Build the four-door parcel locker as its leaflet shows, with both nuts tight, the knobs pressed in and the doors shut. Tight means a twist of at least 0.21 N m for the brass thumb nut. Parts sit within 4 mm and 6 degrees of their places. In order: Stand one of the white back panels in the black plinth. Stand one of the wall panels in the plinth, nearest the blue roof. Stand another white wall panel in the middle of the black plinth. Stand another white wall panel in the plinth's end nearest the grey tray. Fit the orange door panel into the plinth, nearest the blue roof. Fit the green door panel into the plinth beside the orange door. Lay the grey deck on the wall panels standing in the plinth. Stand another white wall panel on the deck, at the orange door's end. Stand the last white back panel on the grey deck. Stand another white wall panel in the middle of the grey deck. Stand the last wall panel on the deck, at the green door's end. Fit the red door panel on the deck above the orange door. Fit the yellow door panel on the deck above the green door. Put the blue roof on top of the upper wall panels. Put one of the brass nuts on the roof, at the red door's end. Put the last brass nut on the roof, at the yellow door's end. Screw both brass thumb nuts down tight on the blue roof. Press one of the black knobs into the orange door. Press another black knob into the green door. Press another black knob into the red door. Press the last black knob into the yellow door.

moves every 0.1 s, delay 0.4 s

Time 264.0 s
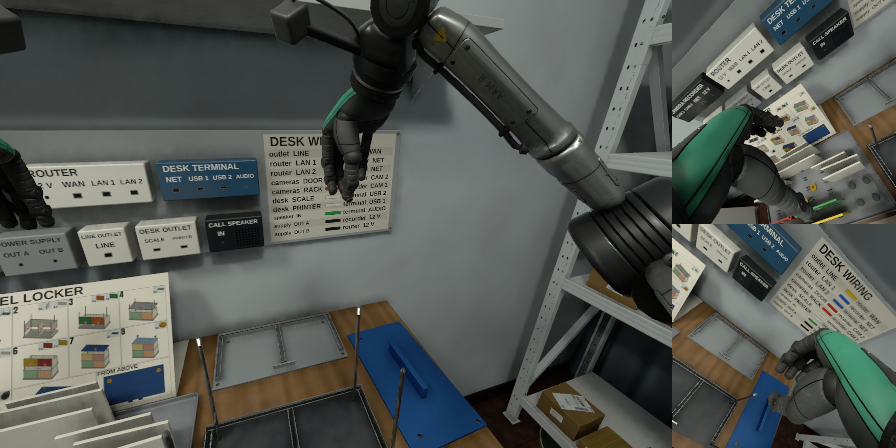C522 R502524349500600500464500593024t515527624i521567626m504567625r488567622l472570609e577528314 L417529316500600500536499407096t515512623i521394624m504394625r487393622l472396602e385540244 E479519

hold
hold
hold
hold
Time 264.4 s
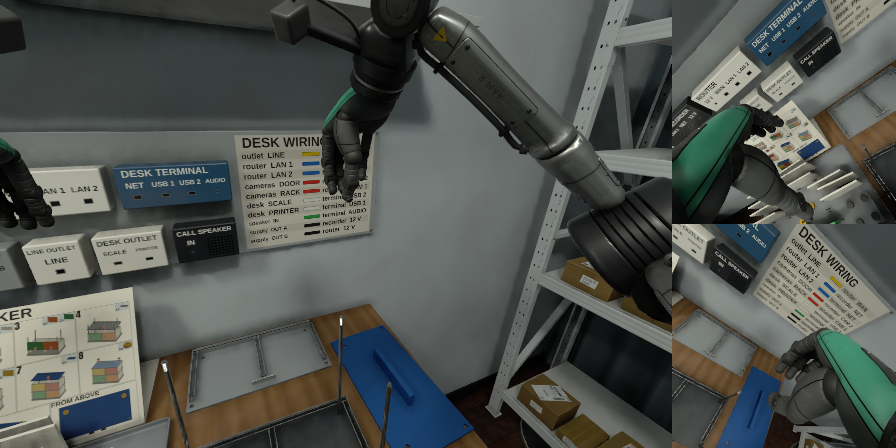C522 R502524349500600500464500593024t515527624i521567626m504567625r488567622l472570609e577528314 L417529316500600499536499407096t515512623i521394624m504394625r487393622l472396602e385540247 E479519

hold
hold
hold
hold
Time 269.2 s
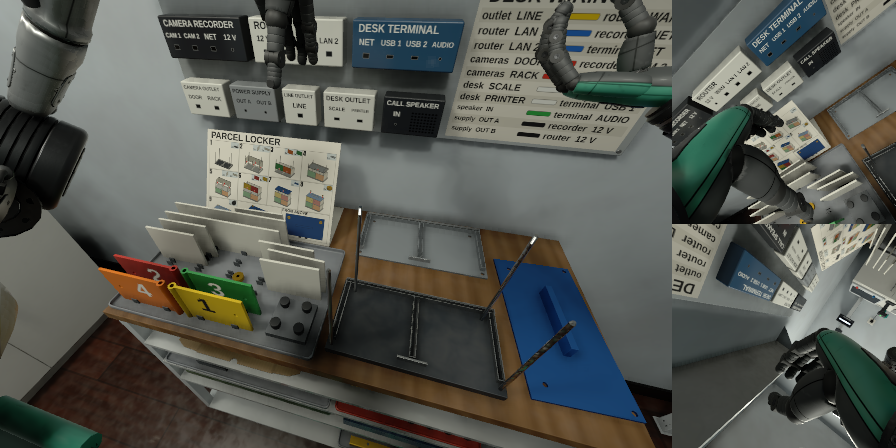C543 R577511356475420555431555548024t515527624i521567626m504567625r488567622l472570609e622549235 L486522350500600500473500404096t515512623i521394624m504394625r487393622l472396602e420533315 E515540

R538610472456520541500e501505485
R532595462458519537500e502499485
R532574457462519531500
R531551455467518527500
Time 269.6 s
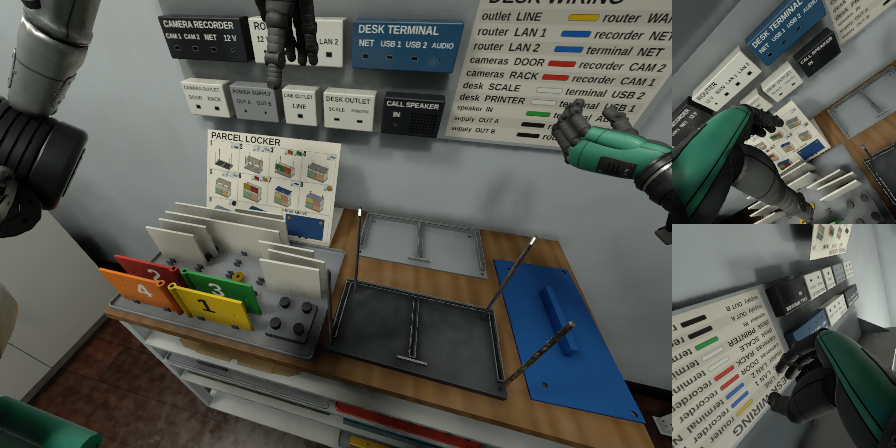C543 R606551364534473590414531542024t515527624i521567626m504567625r488567622l472570609e623553228 L486522350500600500473500404096t515512623i521394624m504394625r487393622l472396602e420533315 E515540

R526535455470516524500
R518526456473514523500
R510518458476511523500
R504511460479509522500
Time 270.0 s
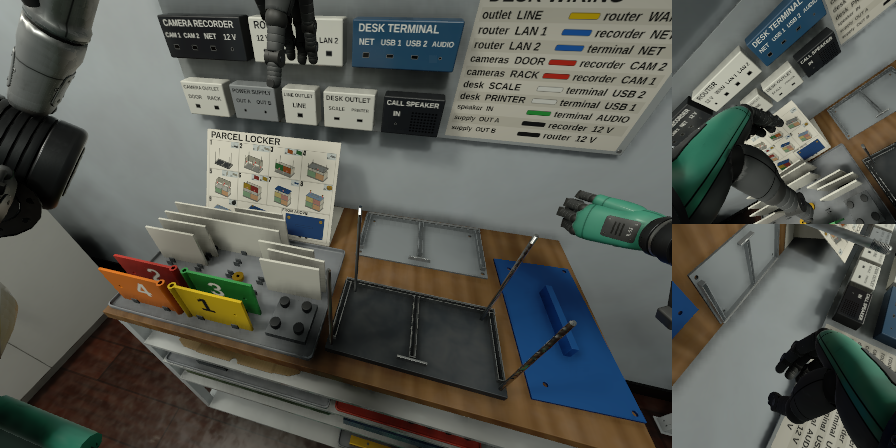C543 R622593349553547571416513553024t515527624i521567626m504567625r488567622l473570609e624553221 L486521350500600500473500404096t515512623i521394624m504394625r487393622l472396602e420532315 E515540

R500505464481507520500
R498501468484506519500
R496498473487505517500
R495495477489503515500
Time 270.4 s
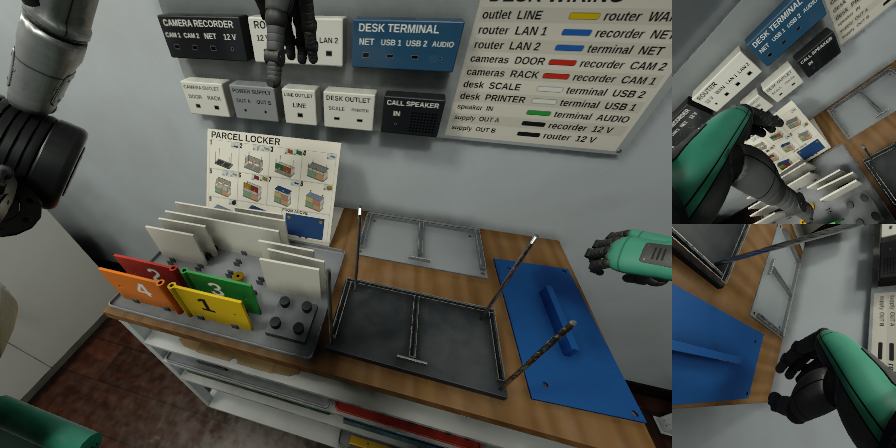C543 R629607330541584536425509565024t515527624i521567626m504567625r488567622l473570609e625549217 L486521350500600500473500404096t515512623i521394624m504394625r487393622l472396602e420532315 E515540

R495494481491502513500
R496494485493501511500
R496494489495501508500
R497495492496501505500
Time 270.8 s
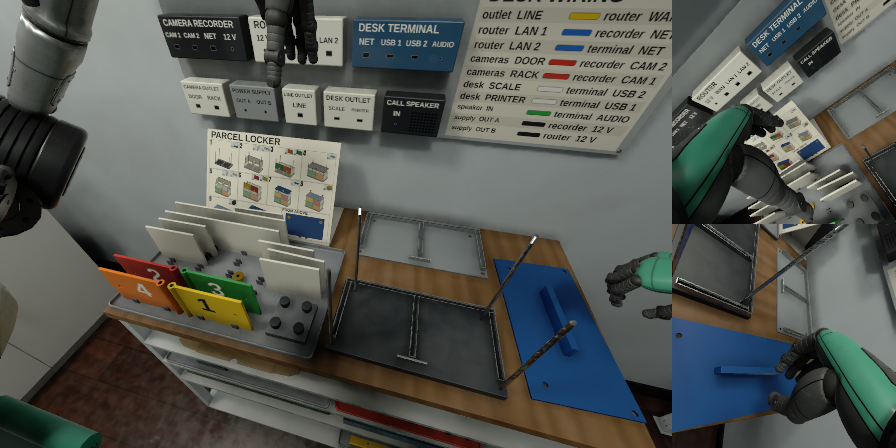C543 R627609315518598512429504570024t515527624i521567626m504567625r488567622l473570609e625547214 L486521350500600500473500404096t515512623i521394624m504394625r487393622l472396602e420532315 E515540

hold
R500499499499500501500
R500500500
hold
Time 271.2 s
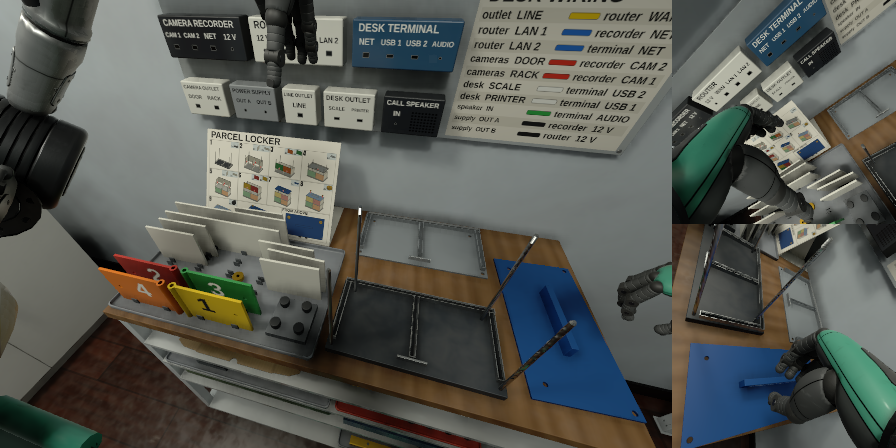C543 R625606309503600502430500571024t515527624i521567626m504567625r488567622l473570609e625546212 L486521350500600500473500404096t515512623i521394624m504394625r487393622l472396602e420532315 E515540

hold
L494507503t500497501i500503501m500504500r500504500l500503502e490502496
L488515507t500491501i500509501m500509500r500510500l500507504e477501490
L482524511t500488501i500511501m500512500r500512500l500509504e469501485
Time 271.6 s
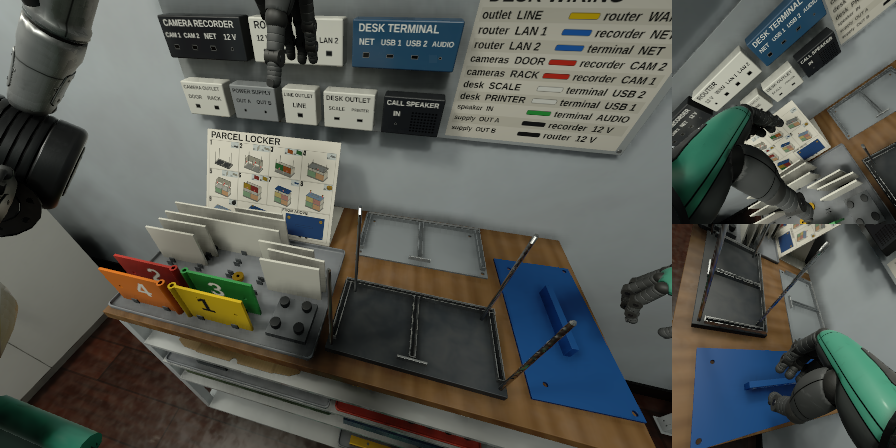C543 R624606307500600500430500572024t515527624i521567626m504567625r488567622l473570609e625545212 L486521350500600500473500404096t515512623i521394624m504394625r487393622l472396602e420532315 E515540

L478529512t500489500i500512500m500512500r500512500l501509504e466507482
L474535515500501500500t500489500i500511500m500512500r500512500l501508503
L472540518t500488500i500511500m500512500r500512500l500509502
L470541520t500487500i500511500m500512500r500512500l500513501
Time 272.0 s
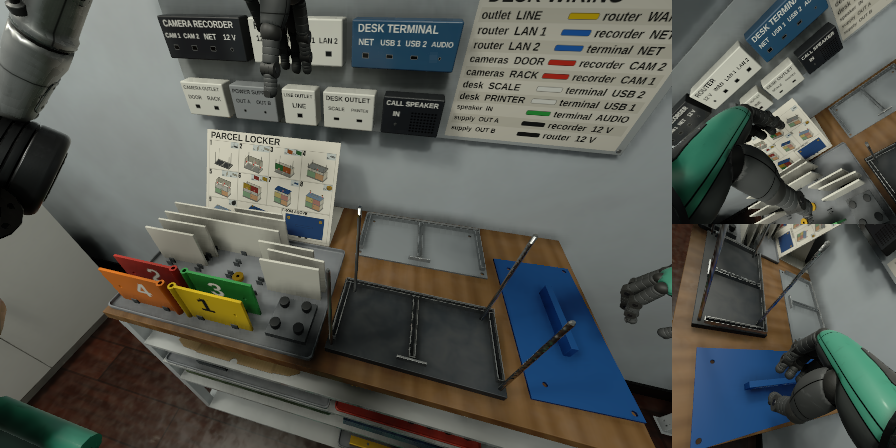C543 R624606307500600500430500572024t515527624i521567626m504567625r488567622l473570609e625545212 L483526352500600500473500404090t515506624i521401626m504400625r488400622l472400605e416533313 E515540

L469542520t500488500i500511500m500512500r500512500l500513500
L467542520500501500500t500490500i500512500m500512500r500512500l500512500
L467542519t500491500i500512500m500512500r500512500l500513500
L467542519t500491500i500512500m500512500r500511500l500511500
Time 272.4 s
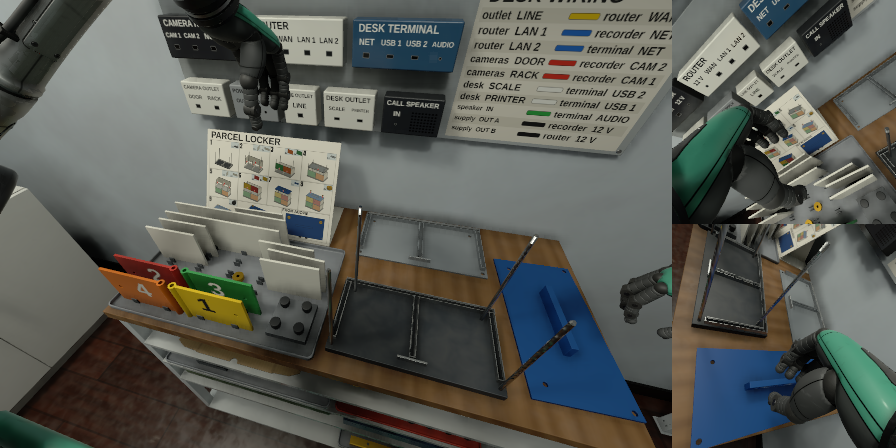C543 R624606307500600500430500572024t515527624i521567626m504567625r488567622l473570609e625545212 L473540359500600500472500404061t515491624i521416626m504416625r488416622l473413609e403538306 E515540

L468543519t500490500i500506500m500505500r500505500l500505500
L469543518t500501500i500502500m500501500r500504500l500503500
L469543518501501500500t501491498i500507498m500504499l500501500
L470542519t500498500i500502500m500502500
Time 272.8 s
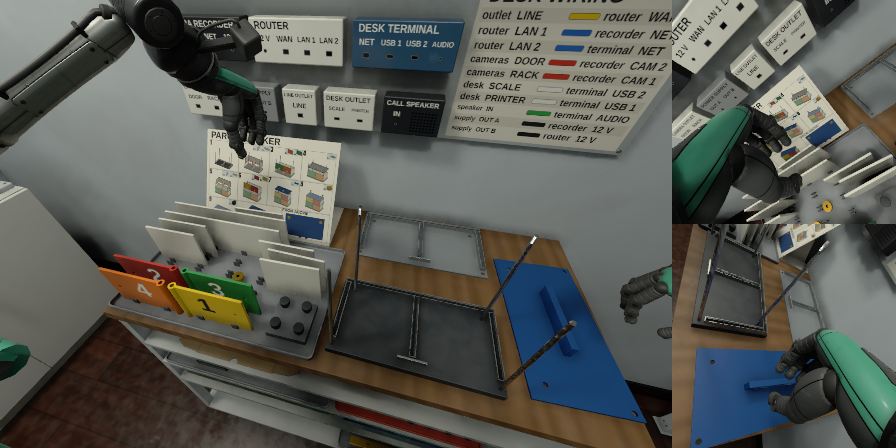C543 R624606307500600500430500572024t515527624i521567626m504567625r488567622l473570609e625545212 L460558367500600499471499404033t515479624i521430626m504431625r488431622l472430609e393543296 E515540

L470542520t500493498i500503499m500502499
L469542519500500500500t501485496i500507498m500504499
L469543518500501500500t500499500i500501500m500501500
L469542519t500494499i500503500m500502500
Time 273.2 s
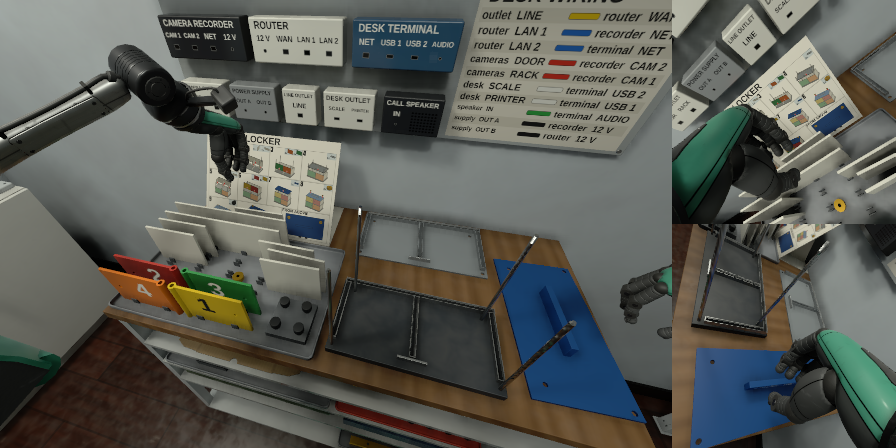C543 R624606307500600500430500572024t515527624i521567626m504567625r488567622l473570609e625545212 L447575375500600500470500405019t516471624i521438625m504436625r488436622l472434609e387545288 E515540

L470540518t499508503i500494502m500497501
L473538516
L478535514
L483530512i500499500
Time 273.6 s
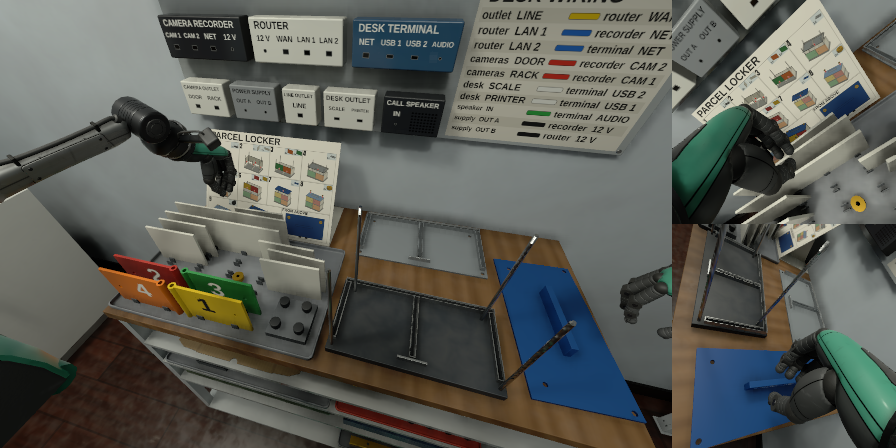C543 R624606307500600500430500572024t515527624i521567626m504567625r488567622l473570609e625545212 L434593382500600499469499405008t516463622i521442624m504439625r488437622l472434609e385547286 E515540

L487525509501501500500
L491521506
L495516504
hold
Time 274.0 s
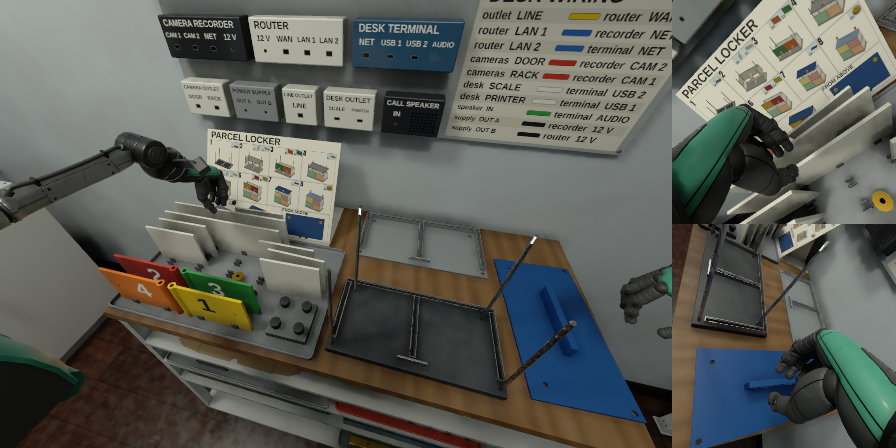C543 R624606307500600500430500572024t515527624i521567626m504567625r488567622l473570609e625545212 L424608389500600499469499405017t515469625i521437626m504437625r488437622l472434609e387551287 E515540

L500503500
hold
hold
L500499500
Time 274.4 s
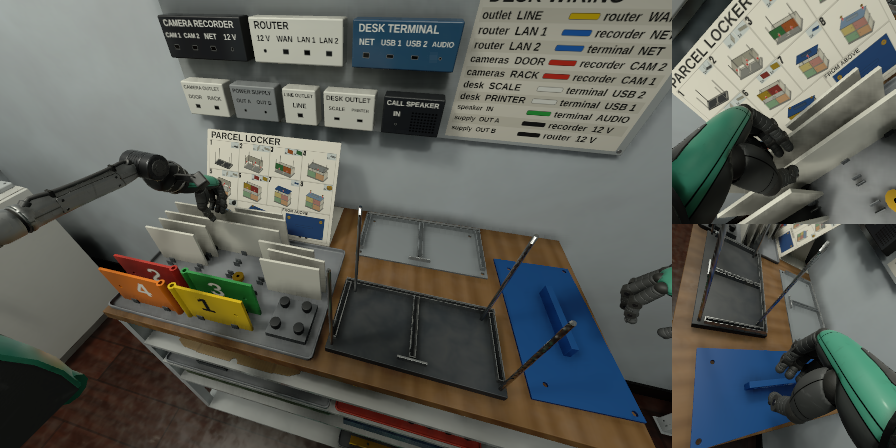C543 R624606307500600500430500572024t515527624i521567626m504567625r488567622l473570609e625545212 L421616392500600500468500405017t515469625i521437625m504436625r488437622l472434609e389555289 E515540

hold
hold
L500498500
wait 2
L500500500
hold
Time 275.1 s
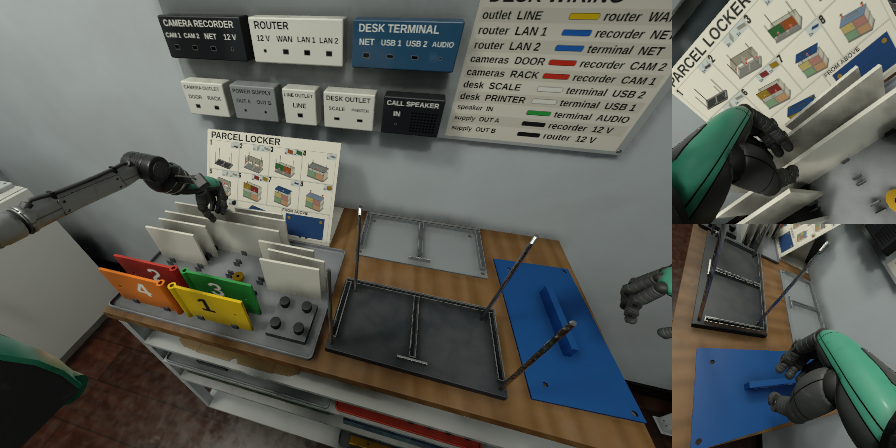C543 R624606307500600500430500572024t515527624i521567626m504567625r488567622l473570609e625545212 L421616392500600500468500405017t515469625i521437625m504436625r488437622l472434609e390555289 E515540

L500503500
L499508501
L499512501500499500500
L500514501
L500513501
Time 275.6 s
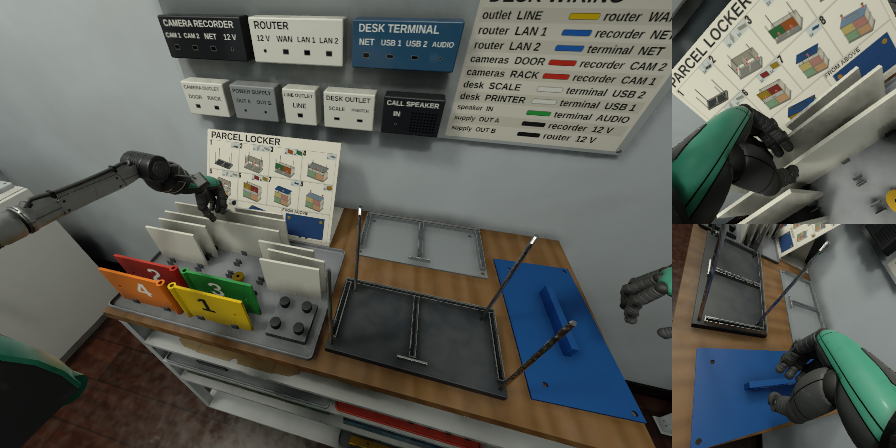C543 R624606307500600500430500572024t515527624i521567626m504567625r488567622l473570609e625545212 L421616392500600500468500405017t515469625i521437625m504436625r488437622l472434609e390555289 E515540

L500511501
L500507501
hold
hold
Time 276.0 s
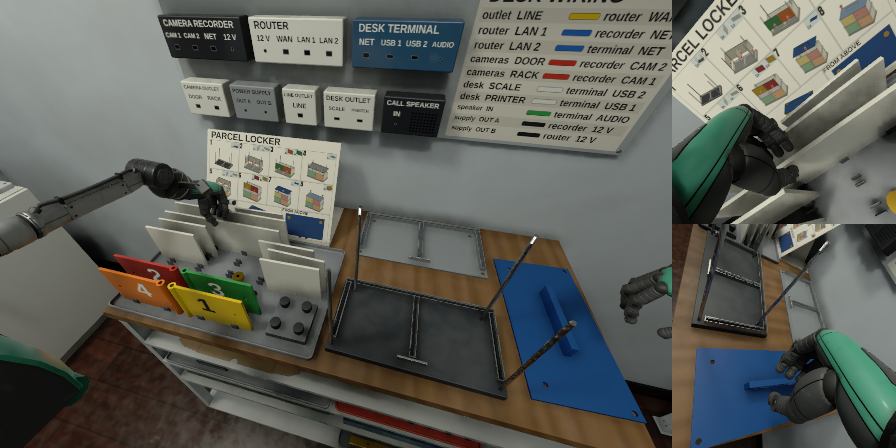C543 R624606307500600500430500572024t515527624i521567626m504567625r488567622l473570609e625545212 L421621392500600500469500405017t515469625i521437625m504436625r488437622l472434609e391557289 E515540

hold
Lt500494500i500505500m500505500r500505500l500505500
hold
Lt500494500i500506500m500505500r500505500l500505500
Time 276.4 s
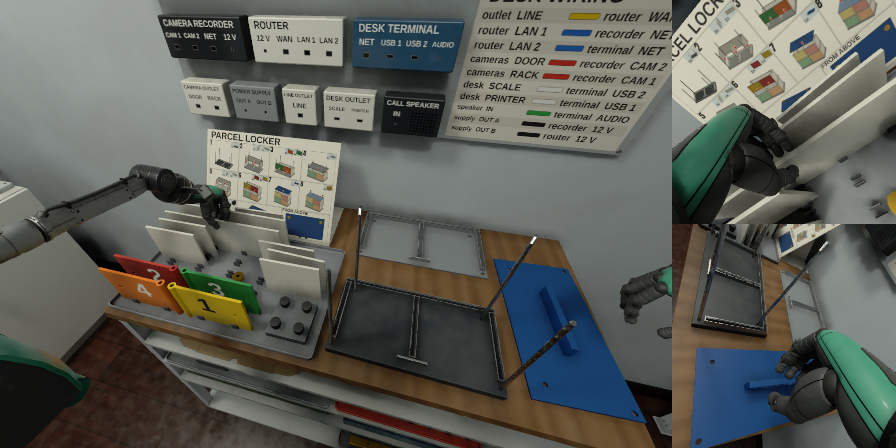C543 R624606307500600500430500572024t515527624i521567626m504567625r488567622l473570609e625545212 L421623392500600500469500405017t515469625i521437625m504436625r488437622l472434609e391558290 E515540

Lt500494500i500506500m500505500r500505500l500505500
Lt500495500i500506500m500505500r500505500l500505500
Lt500499500i500501500m500505500r500506500l500505500
Lt500497499i500502499m500501500r500505500l500505500
Lt501489497i500506498m500501499r500505500l500506500
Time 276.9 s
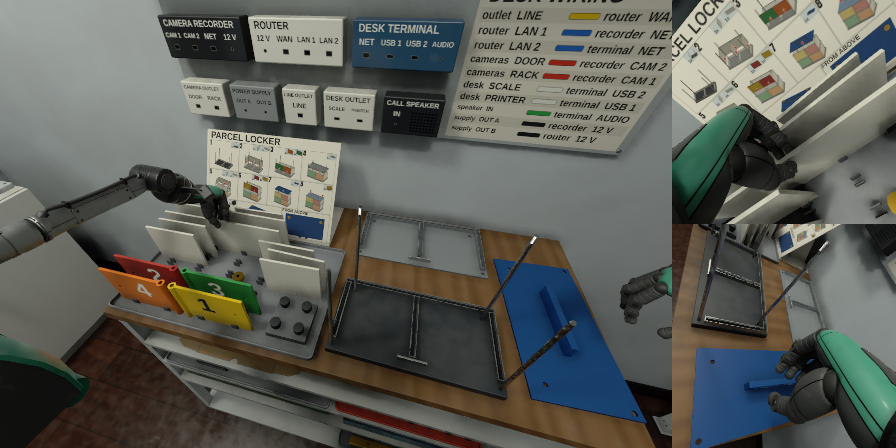C543 R624606307500600500430500572024t515527624i521567626m504567625r488567622l473570609e625545212 L421623392500600500469500405006t515463625i521443626m504442625r488442622l472440609e391558290 E515540

Lt501481494i499509497m500502498r500502499
Lt502477491i499511496m500504497r501504498
Lm500504498r501505498
Lt502480492r501505498
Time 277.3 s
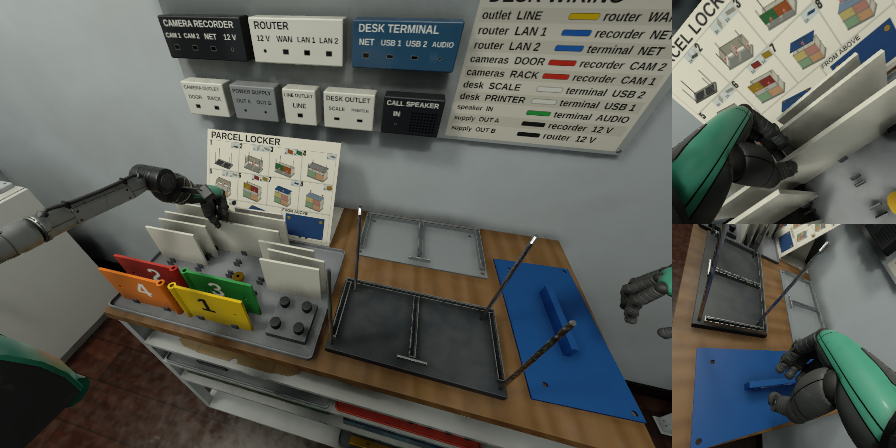C543 R624606307500600500430500572024t515527624i521567626m504567625r488567622l473570609e625545212 L421623392500600500469500405003t515463625i521445626m504445626r487447622l472446609e391558290 E515540

hold
L500501500
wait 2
L500500499500502500500
L500498499500505500500
L500495500500506500500
L500493501500506499500
L500490501500505499500
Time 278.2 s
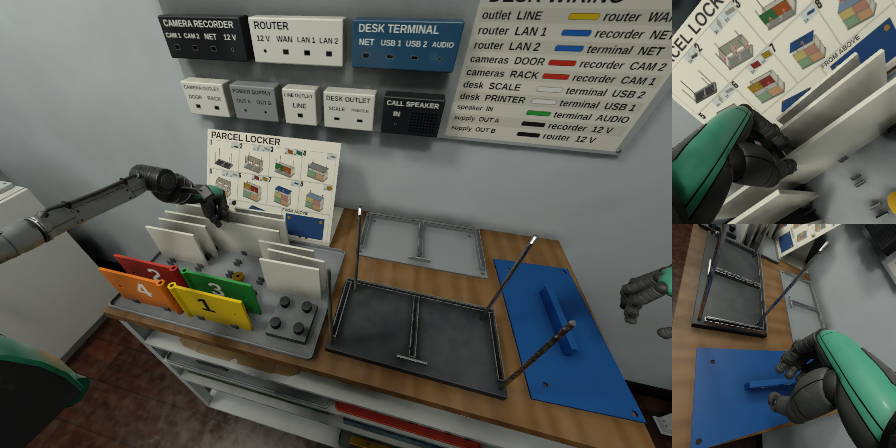C543 R624606307500600500430500572024t515527624i521567626m504567625r488567622l473570609e625545212 L421623393500600500469500405001t515461625i521445626m504445625r487447623l472450609e391558290 E515540

L499488500500503500500
L499481500
L500474500
L501465500e495486500
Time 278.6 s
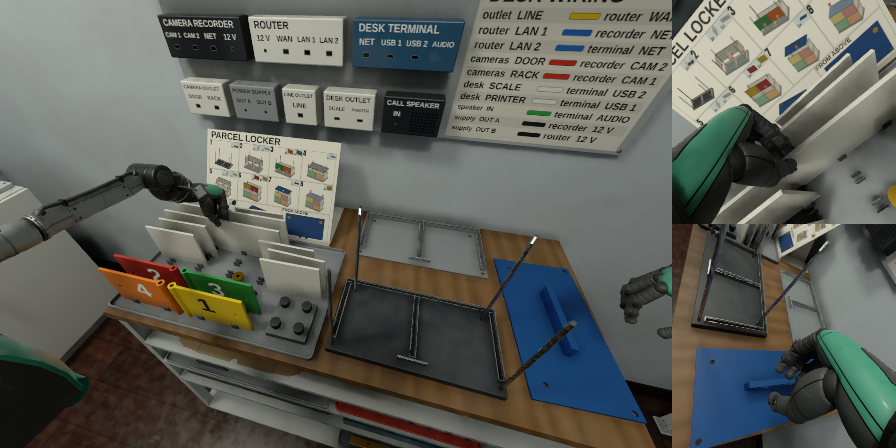C543 R624606307500600500430500572024t515527624i521567626m504567625r488567622l473570609e625545212 L421622392500600500462500408001t516461625i521445626m504446625r487448622l472450609e392558290 E515540

L501458500e495484500
L502450499
L505447497
L513446495t500480492i499513495
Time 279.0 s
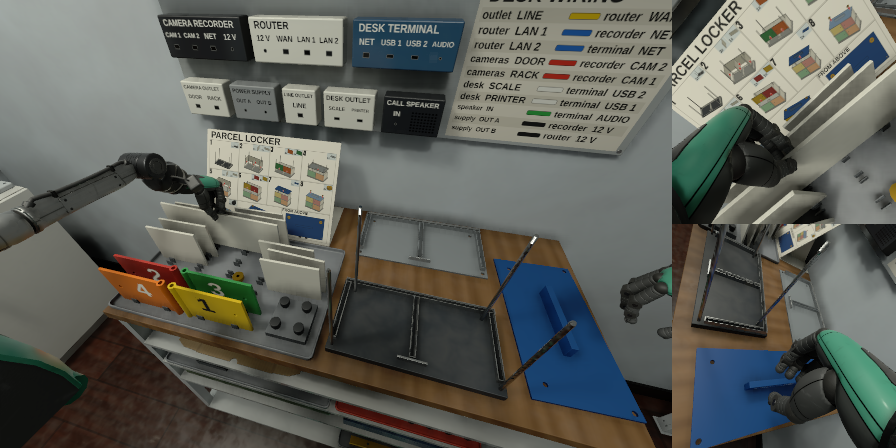C543 R624606307500600500430500572024t515527624i521567626m504567625r488567622l473570609e625545212 L421615392500600500459500409001t516461625i521444626m504446625r488449622l472450609e391556290 E515540

L522450492
L534459489
L542468486
L549477483
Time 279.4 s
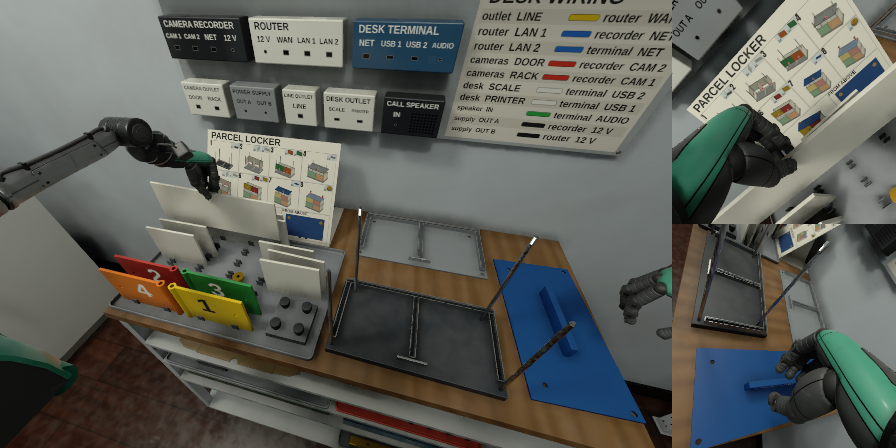C543 R625606307500600500430500572024t515527624i521567626m504567625r488567622l473570609e625546212 L422597392500600500460500409001t516461625i521444626m504446625r488449622l472450609e388550289 E515540

L552481481
L553484481500501500500
L551484481e511500513
L551484482e514499516
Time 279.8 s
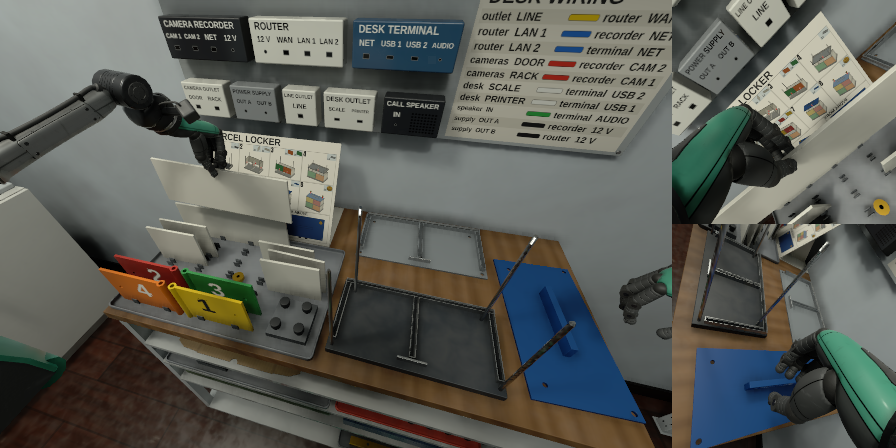C542 R624606307500600500430500572024t515527624i521567626m504567625r488567622l473570609e625546212 L434580388500600500460500409001t516461625i522444626m504446625r487449622l472450609e389547291 E515540

L552483484
L552483484500501499500
L552484483
L552484482t499481492m501502499
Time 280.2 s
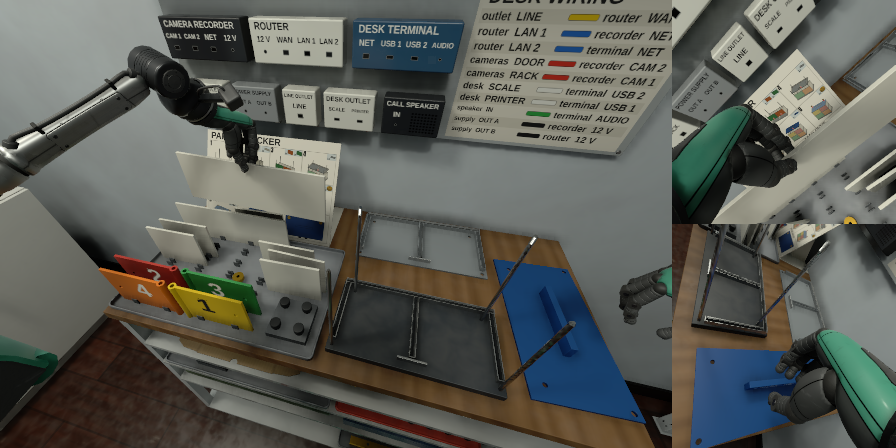C543 R624606307500600500430500572024t515527624i521567626m504567625r488567622l473570609e625545212 L455573380500600501459501409001t516461625i522444626m504446625r487449622l472450609e392548295 E515540

L553484482
L553484481
L553484480
L553484480501501500500e539492519
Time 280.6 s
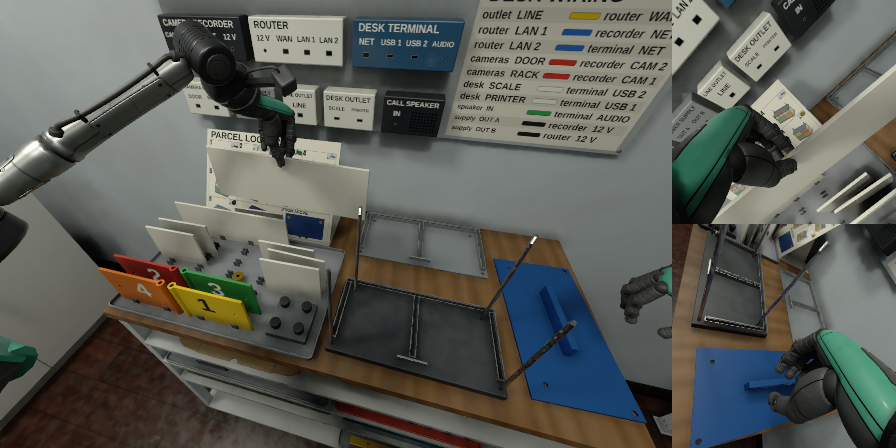C543 R624606307500600500430500572024t515527624i521567626m504567625r488567622l473570609e625545212 L476566373501600501458501409001t516461625i522444626m504446625r487449622l472450609e401548303 E515540

L552484481e540490517
L552483482e543488515
L552483483e544489512
L552483483e546487509
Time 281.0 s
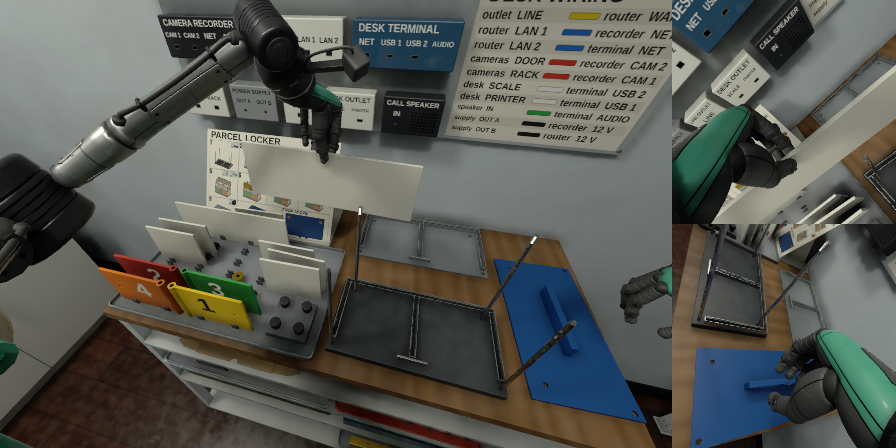C543 R624606307500600500430500572024t515527624i521567626m504567625r488567622l473570609e625545212 L497560365501600501458501409001t516461625i522445626m505446625r487449622l472450609e415548312 E515540

L550484483e545486506
L547486483
L543489485501500499500
L537494487t499481493r501504498
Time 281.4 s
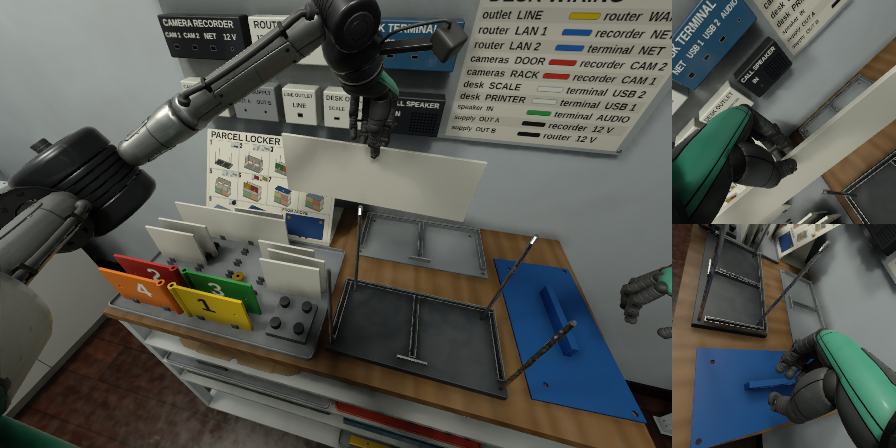C543 R624606307500600500430500572024t515527624i521567626m504567625r488567622l473570609e625545212 L519554358501600501458501409001t516461625i522445626m505446625r487449622l472450609e433543318 E515540

L530500489
L519506492
L510508496
L503507498
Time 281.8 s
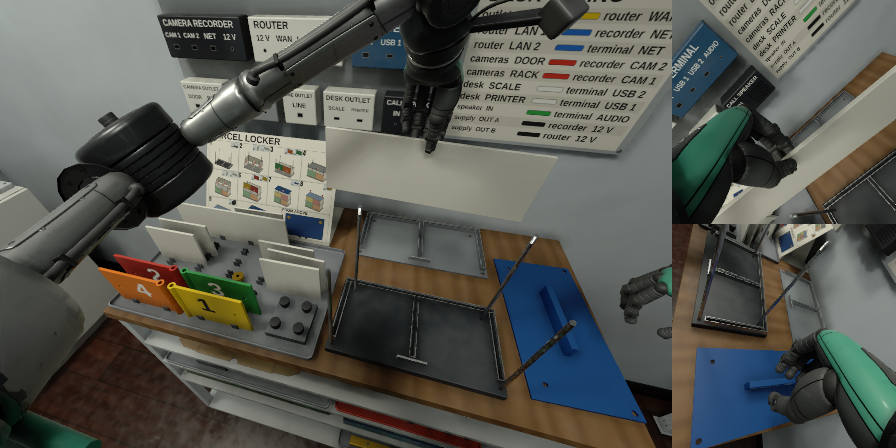C543 R624606307500600500430500572024t515527624i521567626m504567625r488567622l473570609e625545212 L538548352501600501458502409001t516461625i522445626m505446625r487449622l472450609e451538319 E515540

hold
hold
hold
L500504500500499501500
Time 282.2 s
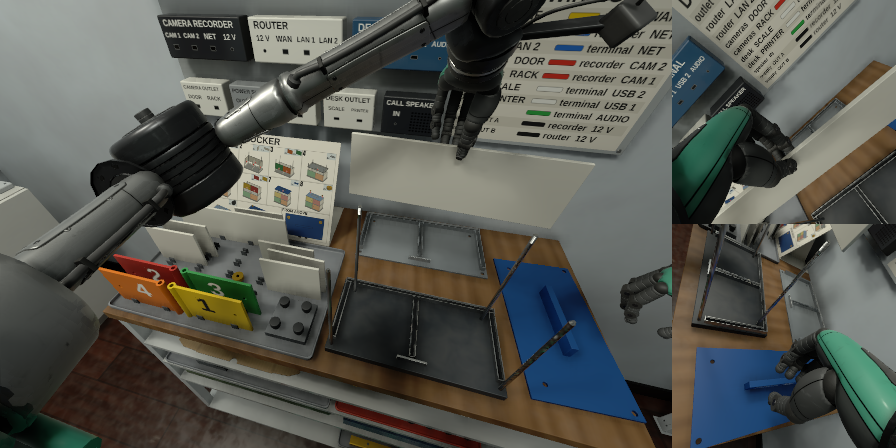C543 R624606307500600500430500572024t515527624i521567626m504567625r488567622l473570609e625545212 L547550348501600502458502409001t516461625i522445626m505446625r488449622l472450609e458538319 E515540

L500511500
L500521500500499501500
L499529500
L499540500e491519499
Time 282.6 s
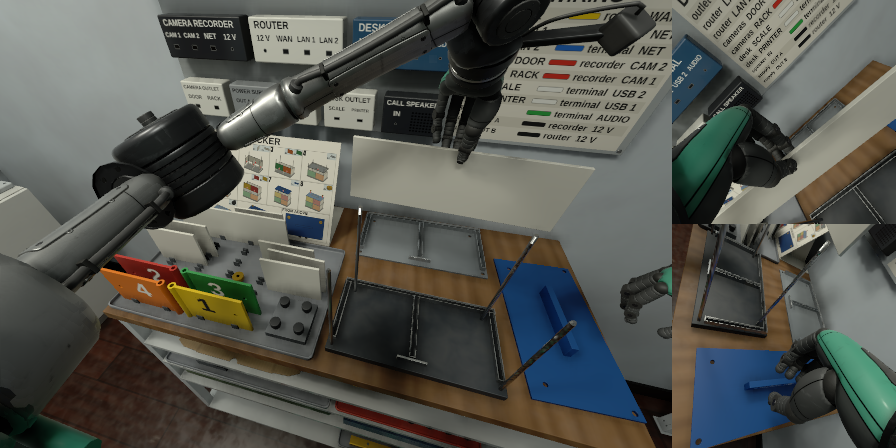C543 R624606307500600500430500572024t515527624i521567626m504567625r488567622l473570609e625545212 L548551348501600502458502409001t516461625i522445626m505446625r488449622l472450609e458538319 E515540

L499548501e489521499
L499554500e490525497
L500557499e492527496
L500556499e493525495
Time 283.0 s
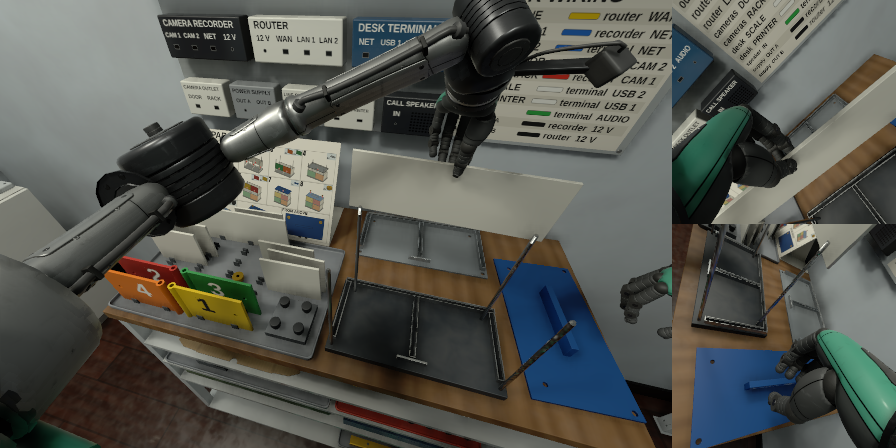C543 R624606307500600500430500572024t515527624i521567626m504567625r488567622l473570609e625545212 L548559348500600502459502409001t516461625i522445626m505446625r488449622l472450609e457542318 E515540

L499555500e494524494
L499550501e495522494
L500544501e497518494
L500538500e499515495
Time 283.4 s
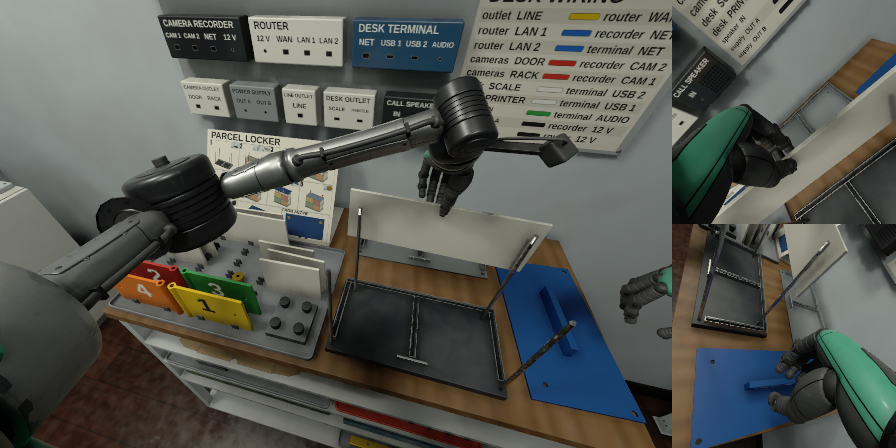C543 R624606307500600500430500572024t515527624i521567626m504567625r488567622l473570609e625545212 L547580348500600502459502409001t516461625i522445626m505446625r488449622l472450609e454552317 E515540

L500529500i498513495m500501500
L500522499
L500515500
L500508500
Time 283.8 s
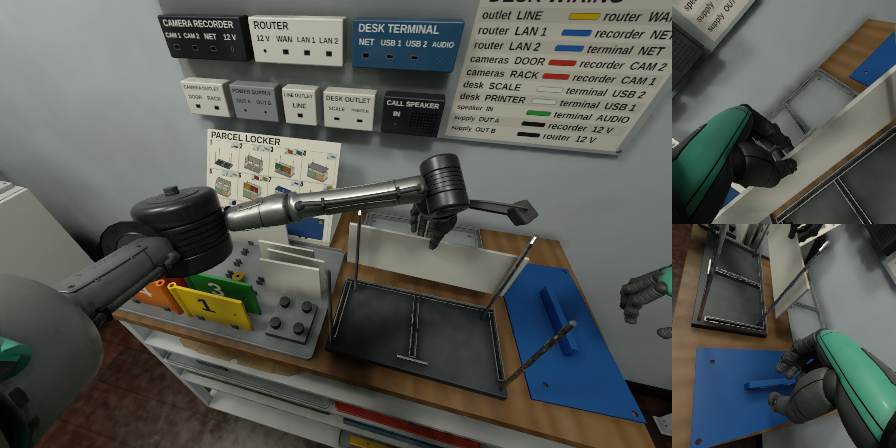C543 R624606307500600500430500572024t515527624i521567626m504567625r488567622l473570609e625545212 L547602348500600502459502409001t516461625i522445626m505446625r488449622l472450609e452561315 E515540

hold
hold
hold
hold
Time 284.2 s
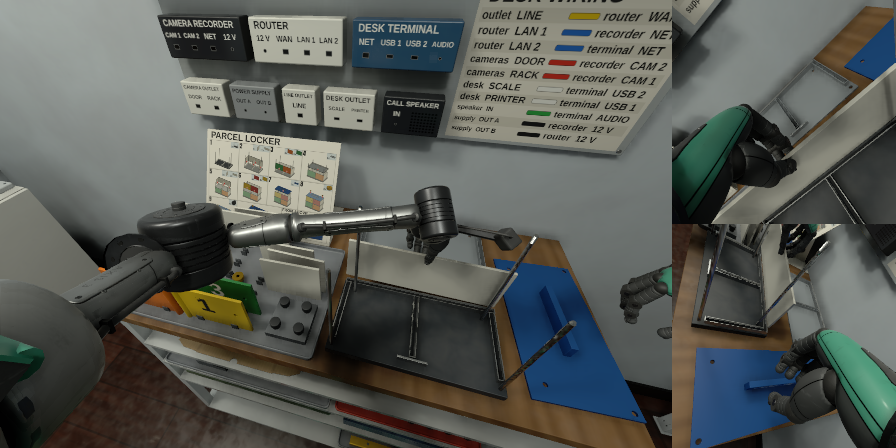C543 R624606307500600500430500572024t515527624i521567626m504567625r488567622l473570609e625545212 L547612349500600502459502409001t515461625i521444626m505445625r488449622l472450609e452565313 E515540

hold
L500500499
L500502499500501499500
L500504499
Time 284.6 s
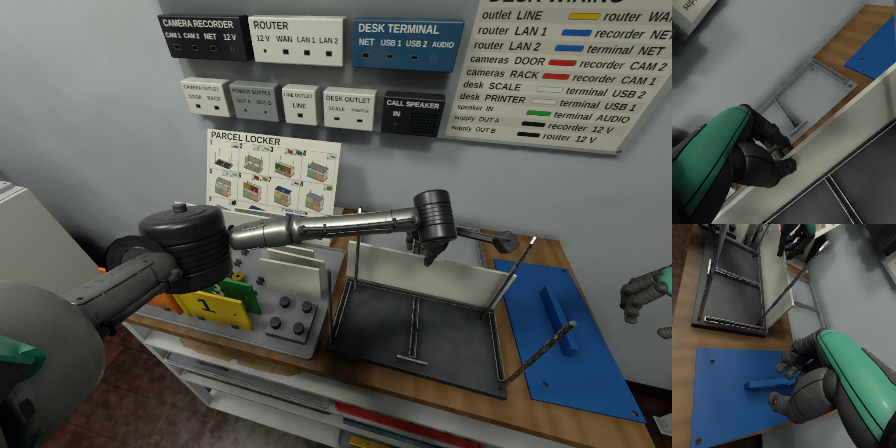C543 R624606307500600500430500572024t515527624i521567626m504567625r488567622l473570609e625545212 L548613349500600502459502409001t515461625i521444626m505445625r488449622l472450609e452565313 E515540

L499504499
L499503499
L500503499
L500503500
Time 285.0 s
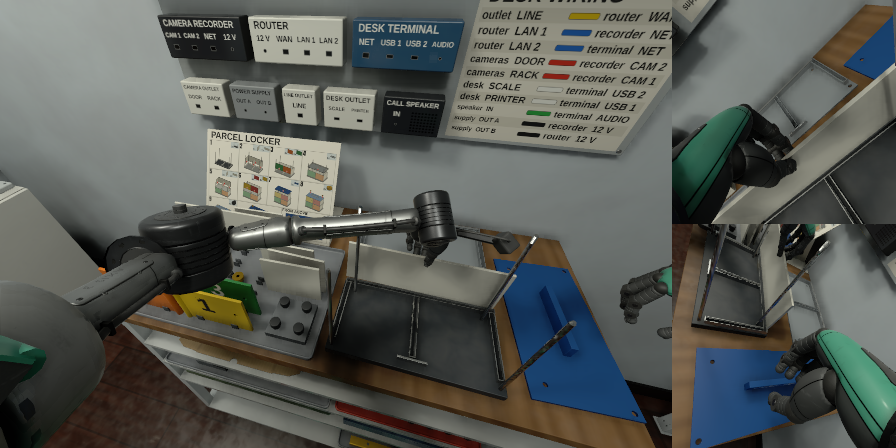C543 R624606307500600500430500572024t515527624i521567626m504567625r488567622l473570609e625545212 L548613348501600502458502409001t515461625i521444626m505445625r488449622l472450609e452566313 E515540

L501503500
L502502499
L504502498
L503503499
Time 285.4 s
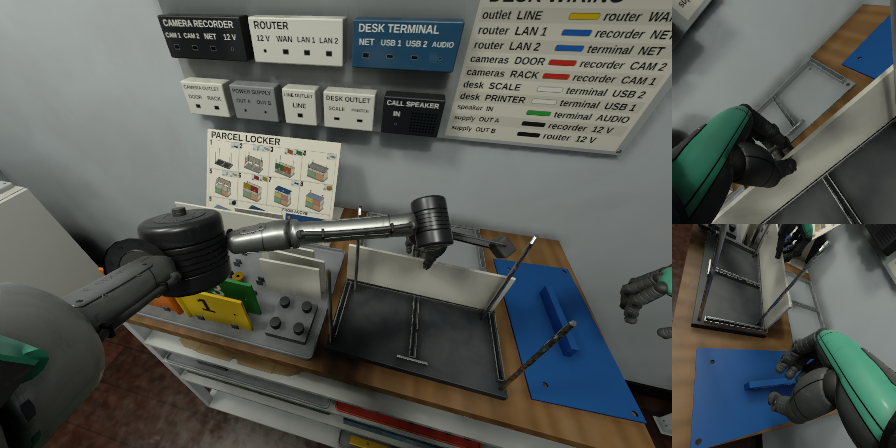C543 R624606307500600500430500572024t515527624i521567626m504567625r488567622l473570609e625545212 L547615348501600502458502409001t515461625i521444626m505445625r488449622l472450609e451566313 E515540

L501505500
L499505500500500499500
L498504500
L498502500500500498500
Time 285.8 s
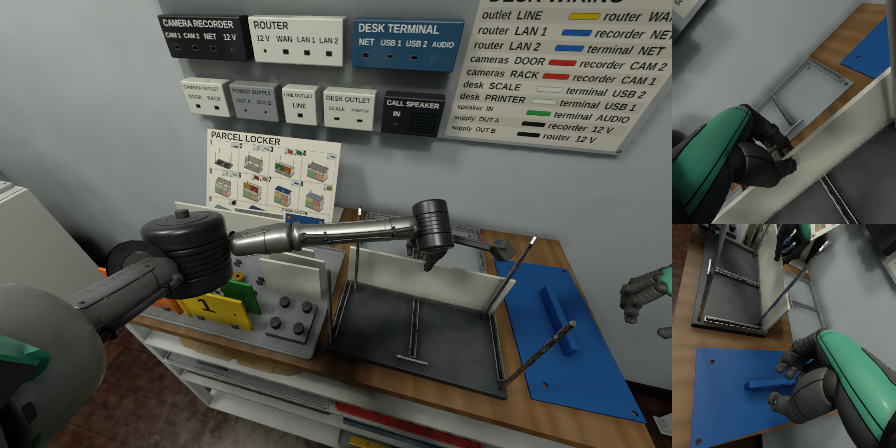C543 R624606307500600500430500572024t515527624i521567626m504567625r488567622l473570609e625545212 L548616348501600502458502409001t515461625i521444626m505445625r488449622l472450609e452567312 E515540

L499502500
L499502500
L499504500499500499500
L499503500
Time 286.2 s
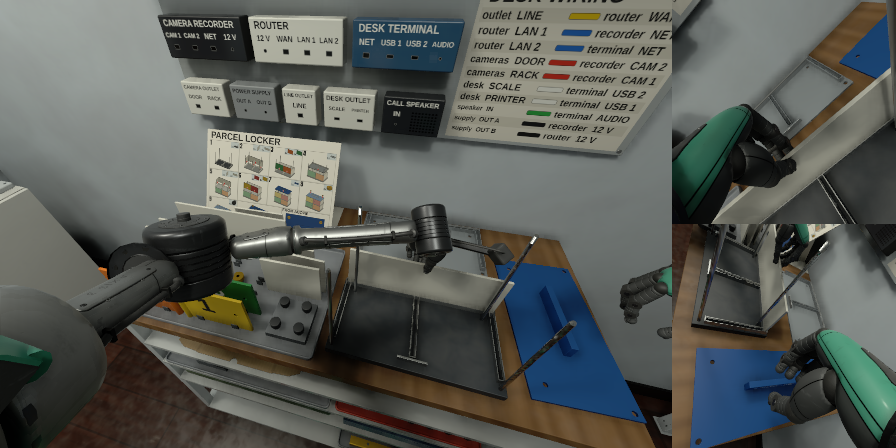C543 R624606307500600500430500572024t515527624i521567626m504567625r488567622l473570609e625545212 L548618348502600502458503409001t515461625i521444626m505445625r488449622l472450609e452568312 E515540

hold
hold
L500499500500500500500
hold
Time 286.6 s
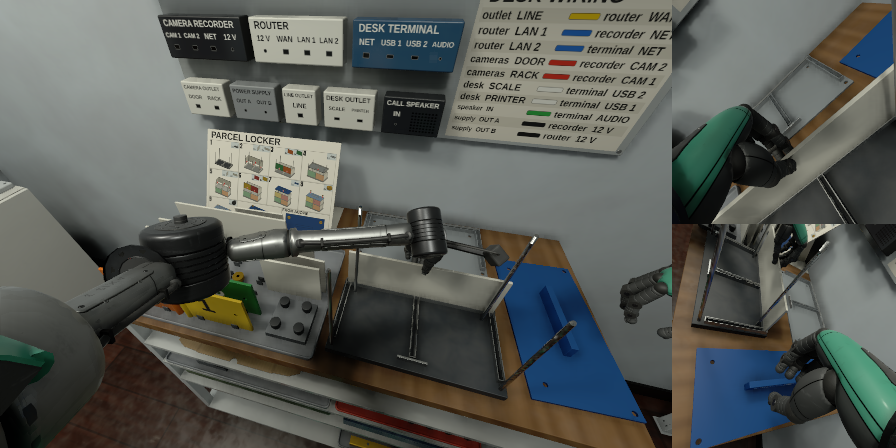C543 R624606307500600500430500572024t515527624i521567626m504567625r488567622l473570609e625545212 L548619348504600502458503409001t515461625i521444626m505445625r488449622l472450609e451569312 E515540

hold
L500500500
Lt500482494m500502499r500503498
Lt500491498i500506498m500501500r500501499
Lt500500499i500499500m500499500r501500500
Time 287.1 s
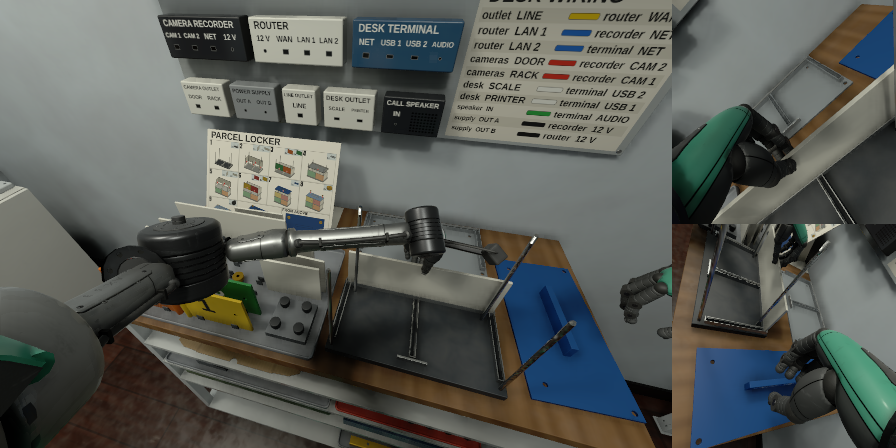C543 R624606307500600500430500572024t515527624i521567626m504567625r488567622l473570609e625545212 L548619348504600501458503409001t515461625i521444626m505445626r488449622l472450609e450569312 E515540

Lt500501500r500499500l500499500
Lt500502500i500499500m500498500r500498500l500498500
Lt500502500i500498500m500497500r500498500l500497500
Lt500503500i500497500m500496500r500496500l500496500
L500500500t500508499i500492499m500492500r500489500l500489500
Lt500509499i500491499m500491500r500489500l500486500
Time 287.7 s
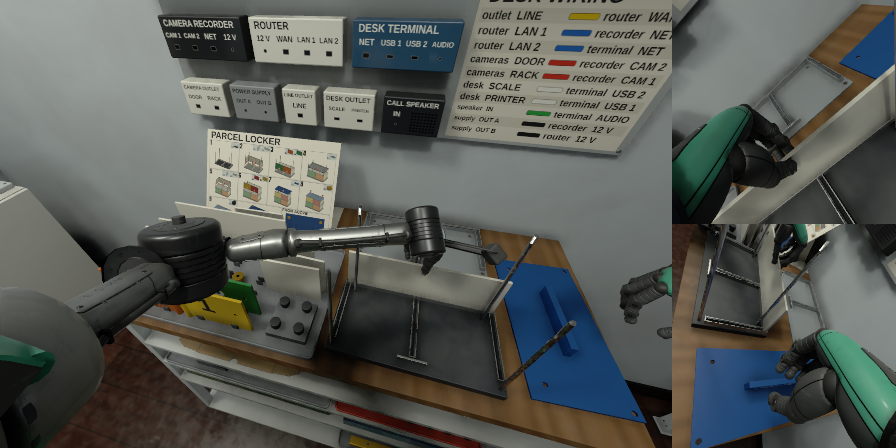C543 R624606307500600500430500572024t515527624i521567626m504567625r488567622l473570609e625545212 L548619348504600501458503409004t515463625i521443626m505444626r488448622l472450609e450569312 E515540

Lr500490500
Li500497500l501492500
hold
hold
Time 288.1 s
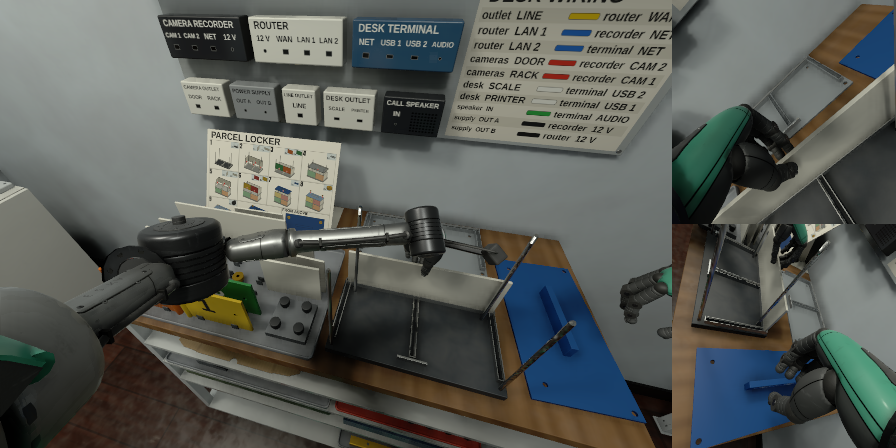C543 R624606307500600500430500572024t515527624i521567626m504567625r488567622l473570609e625545212 L548619348504600501458503409012t515466625i521439626m505440626r488443621l472444609e450569312 E515540

hold
hold
hold
hold
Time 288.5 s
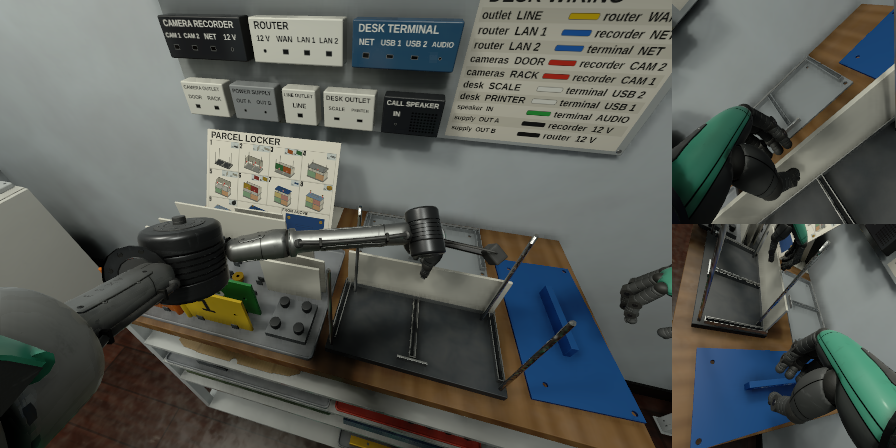C543 R624606307500600500430500572024t515527624i521567626m504567625r488567622l473570609e625545212 L548619348504600501458503409025t515473624i521433626m505433626r488433621l473431609e450569312 E515540

L500497499
L500492499
L500482499
L500473500
L500462501
L499454501
L499448500e502477509
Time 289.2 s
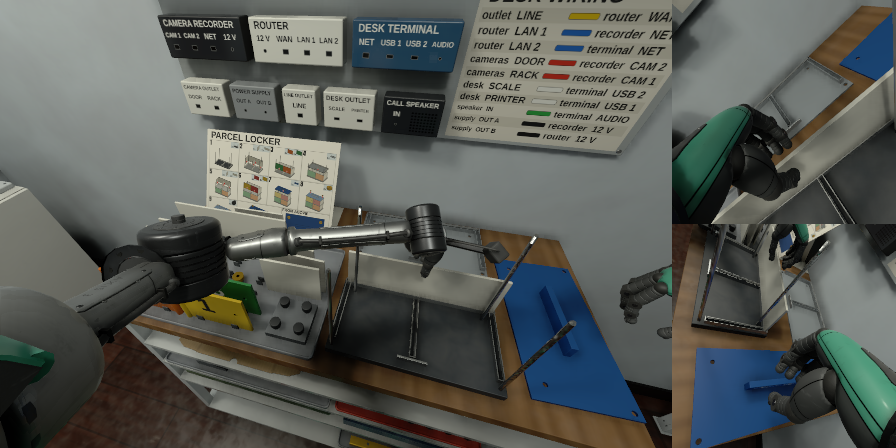C543 R624606307500600500430500572024t515527624i521567626m504567625r488567622l473570609e625545212 L548617348504600501458503409026t515473624i521433626m505433626r488433621l473431609e450569312 E515540

L500446499e503474509
L500448500
L500454499
L500462500
